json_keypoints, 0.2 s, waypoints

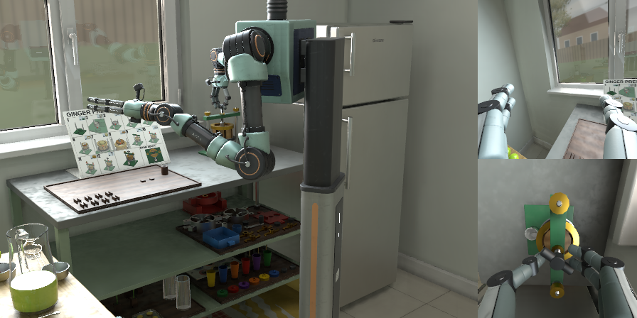R 541 -627 233, 0 0 -100, 90 -43 0, 34, tips 0 -26 145, 12 24 146, -12 26 147. L 548 249 374, 100 -2 9, -1 -98 -18, 126, tips 0 75 145, 12 -74 147, -12 -74 147. Base. Camera -517 1692 650, 37 -89 -26, -92 -38 -1
{"right": {"points": [540.8, -626.9, 353.0, 516.1, -615.2, 233.1, 565.0, -638.6, 233.0], "thumb": [0.0, -26.4, 145.4], "index": [11.5, 24.2, 146.4], "middle": [-11.5, 25.5, 146.5]}, "left": {"points": [428.6, 252.1, 363.5, 547.5, 177.3, 360.8, 548.8, 321.1, 386.6], "thumb": [0.0, 75.1, 145.5], "index": [11.5, -74.1, 146.5], "middle": [-11.5, -74.1, 146.5]}, "base": [0.0, 0.0, 0.000]}

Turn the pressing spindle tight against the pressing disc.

{"right": {"points": [541.8, -627.0, 353.3, 524.3, -616.7, 233.4, 558.4, -636.7, 233.2], "thumb": [0.0, -24.4, 144.9], "index": [11.5, 24.9, 146.7], "middle": [-11.5, 23.1, 145.9]}, "left": {"points": [428.8, 252.6, 363.2, 547.6, 177.7, 360.8, 549.0, 321.6, 386.1]}, "base": [-0.6, -0.4, -0.001]}
